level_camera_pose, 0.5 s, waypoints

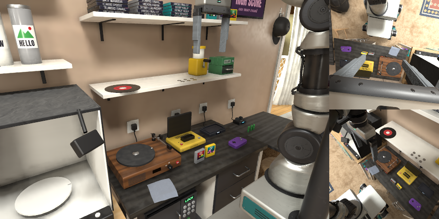R 166 38 740, 0 100 0, -82 0 -57, 124. Camera 1451, 0 34 94, 100 1 0
R541510435500600500418500443124

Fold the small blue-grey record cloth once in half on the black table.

R529537437499600501440501420121
